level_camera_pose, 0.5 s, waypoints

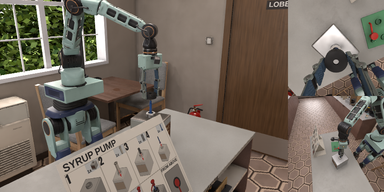R 26 331 1084, 1 100 0, -82 0 -57, 56. Camera 598, 0 30 95, 100 1 0
R507583521501600500418500443056

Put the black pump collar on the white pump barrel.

R507586521500600500418500443047
